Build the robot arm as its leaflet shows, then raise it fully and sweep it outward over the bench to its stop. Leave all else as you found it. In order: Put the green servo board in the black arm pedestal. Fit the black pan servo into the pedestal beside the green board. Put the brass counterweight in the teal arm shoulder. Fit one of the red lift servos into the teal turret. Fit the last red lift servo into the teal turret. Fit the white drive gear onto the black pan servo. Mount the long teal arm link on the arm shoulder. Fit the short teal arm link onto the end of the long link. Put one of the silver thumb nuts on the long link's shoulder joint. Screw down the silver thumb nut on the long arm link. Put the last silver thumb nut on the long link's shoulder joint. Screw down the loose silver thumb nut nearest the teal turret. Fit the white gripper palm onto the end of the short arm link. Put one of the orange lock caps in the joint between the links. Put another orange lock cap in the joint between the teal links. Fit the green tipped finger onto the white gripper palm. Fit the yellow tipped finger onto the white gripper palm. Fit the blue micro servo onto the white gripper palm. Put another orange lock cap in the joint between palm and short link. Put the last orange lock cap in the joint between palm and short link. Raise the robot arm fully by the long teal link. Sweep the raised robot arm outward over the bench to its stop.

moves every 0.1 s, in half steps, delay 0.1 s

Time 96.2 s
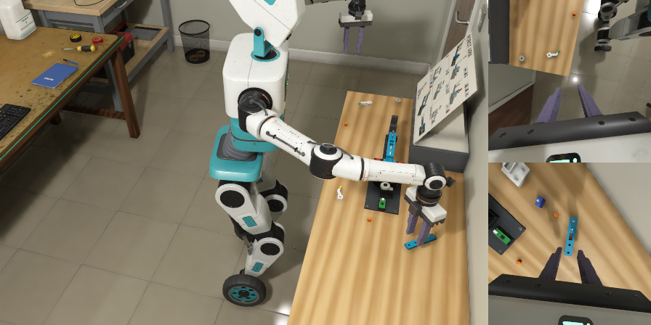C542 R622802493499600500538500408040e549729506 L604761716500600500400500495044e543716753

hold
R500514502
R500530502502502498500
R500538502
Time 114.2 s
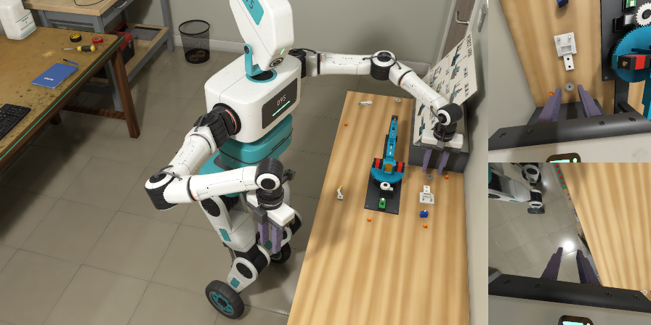C542 R507761456500600500568500427035e439721472 L657802569502600507404500529042e614725626

hold
L500514498
L500528496500498500500
L500534498
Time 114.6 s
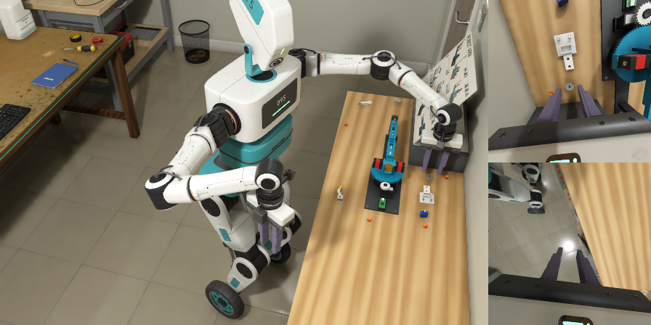C542 R507761456500600500568500427035e439721472 L657803569502600507404500529042e614725626

L502530500
L500522500
L500514500
hold
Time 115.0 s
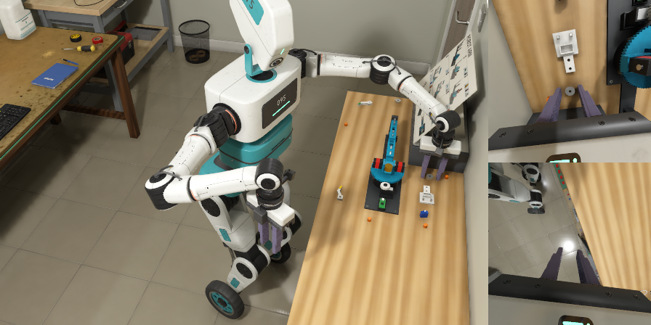C542 R507761456500600500568500427035e439721472 L657810569502600507404500528042e614729625

hold
hold
L500500500498500500460
L500500500498500500460
L500500500500500500460
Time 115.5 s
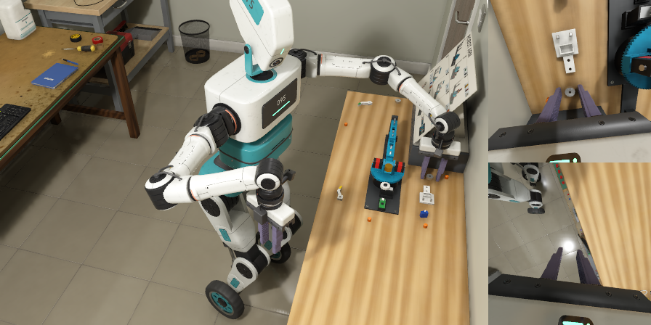C542 R507761456500600500568500427035e439721472 L657811569502600506404500528042e614729625

hold
L500500500500500500465
hold
L500492500
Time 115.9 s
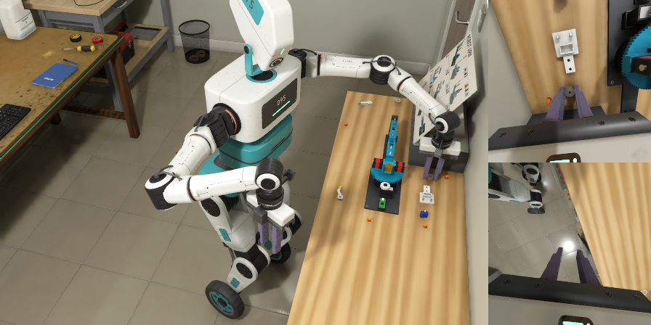C542 R507761456500600500568500427035e439721472 L657811569502600506404500528023e614729625

L500480500
L498470500
L498466500
L500470500
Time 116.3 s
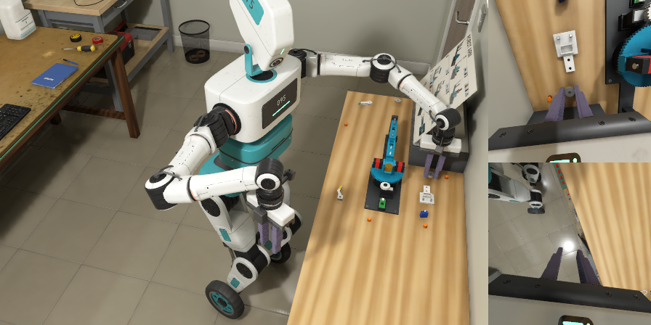C542 R507761456500600500568500427035e439721472 L657807569502600506404500528024e614727626

L500480500e500484496
L500490498
hold
hold
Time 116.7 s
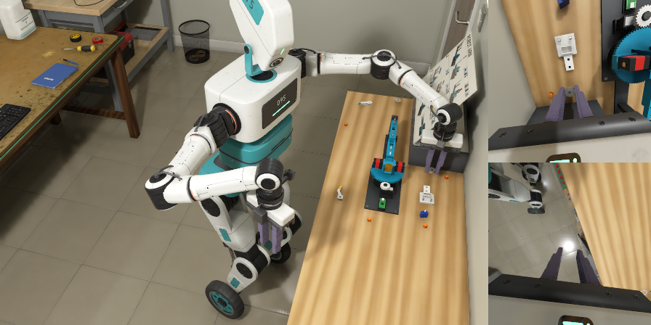C542 R507761456500600500568500427035e439721472 L657802569502600506404500528024e614724626

hold
L498488500
L496474498
L487458491500494500500
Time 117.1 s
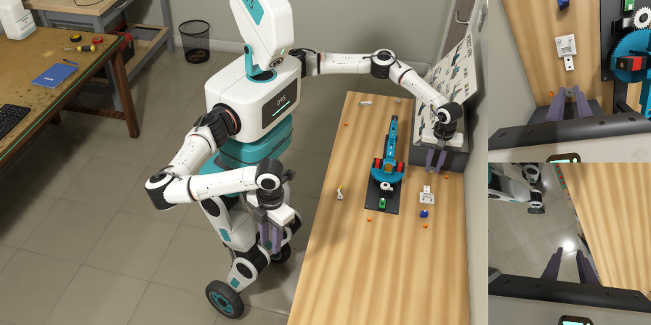C542 R508761456500600500568500427035e439721472 L657800569502600506404500528024e614723626

L472450487502484500500
L453444479502462500500
L437440477500440502500
L424446487500426502500
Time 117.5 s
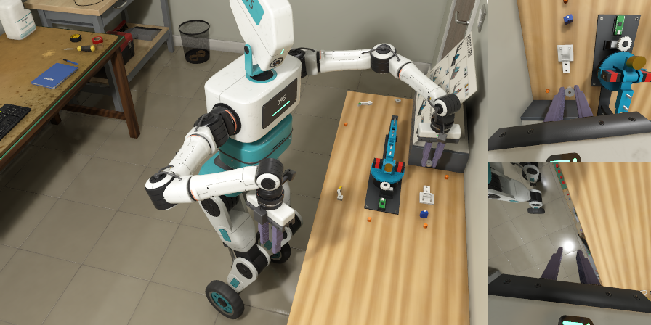C542 R507761456500600500568500427035e439721472 L649789565501600507400501508024e613718627

L418454501500420502500
L420462521500418502500
L428470536500418502500e499470561
L441478551500422502500e498476569
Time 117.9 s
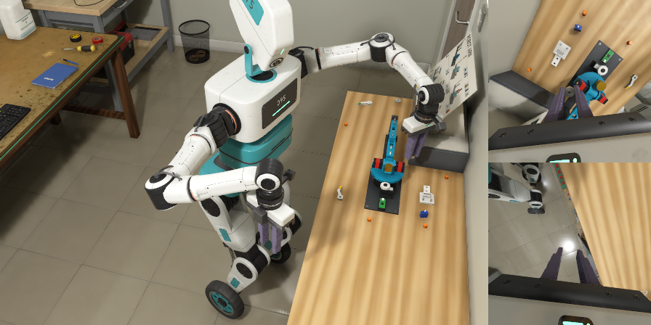C542 R507761456500600500568500427035e439721472 L632779567497600506413500450024e613711633

L452486560500426502500e496486575
L465494562500438502500e494494573
L479502559502452502500
L489512544502474502500
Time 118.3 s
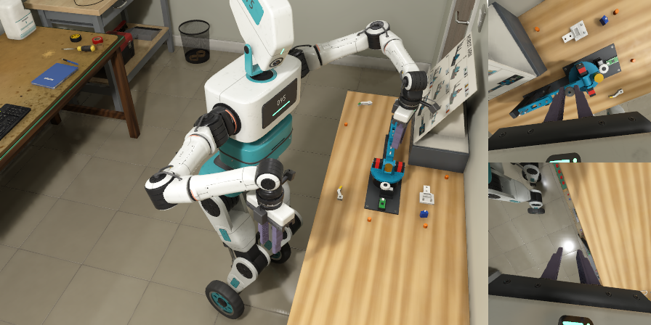C542 R507761456500600500568500427035e439721472 L623776579495600503448500414024e611707649

L497520525500492502500
L499518510
L500514504
hold
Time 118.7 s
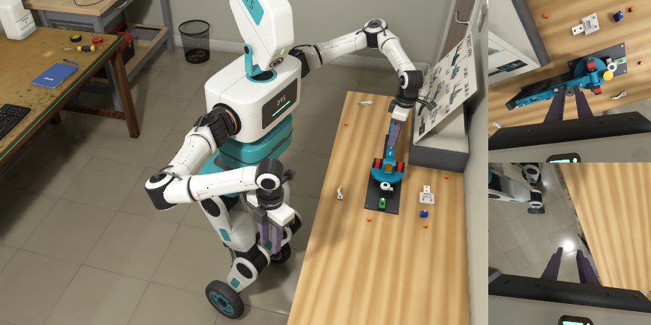C542 R508761456500600500568500427035e439721472 L622780584494600503455500411024e611709656

L500502500
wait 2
L500502498
L500502498502500500500
L500506498
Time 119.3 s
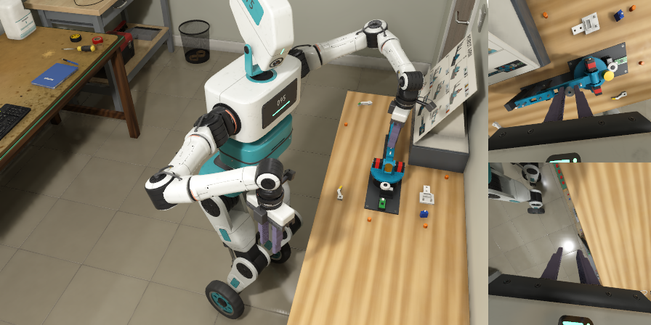C542 R507761456500600500568500427035e439721472 L622781584494600503455500411024e611709656

L500510500
L500510500
L500510500
hold
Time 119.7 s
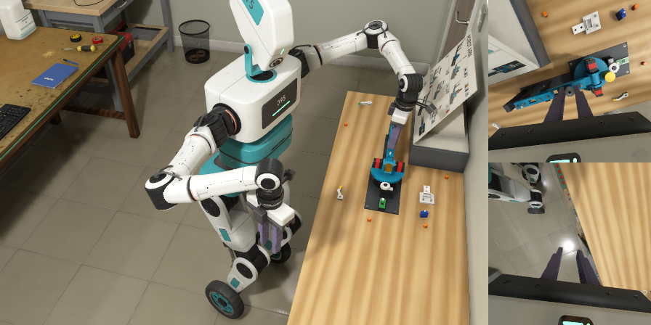C542 R507761456500600500568500427035e439721472 L622782584494600504455501411024e611710655

hold
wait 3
L502502500
L500504500
L500504500
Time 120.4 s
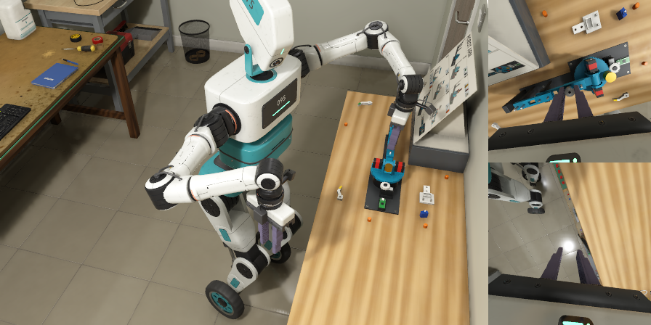C542 R507761456500600500568500427035e439721472 L622783584494600504455501411023e611710655

hold
hold
L500502500500500500515
L500502500500500500508
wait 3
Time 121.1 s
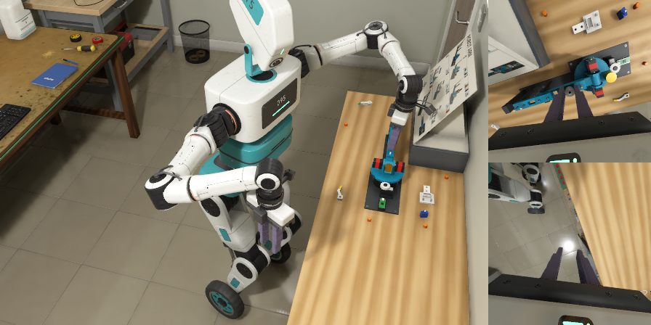C542 R507761456500600500568500427035e439721472 L622784584494600504455501411023e611710655

hold
L500496500498500498500
L500490500495500494500
L498484500495500493500
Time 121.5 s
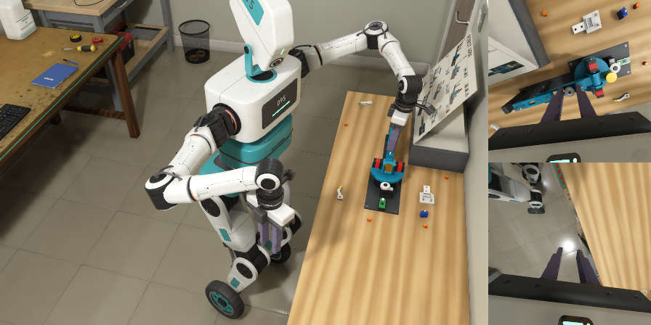C542 R507761456500600500568500427035e439721472 L622784584494600503455500411031e611710655

L498484500495500493500
L500492500497500494500
L500504500
L500512500
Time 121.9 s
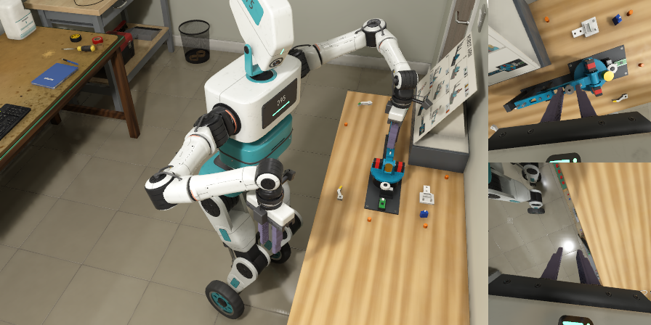C542 R507761456500600500568500427035e439721472 L621781584500600500455500411031e611709658

L500514500500500500500
L500510500
hold
hold
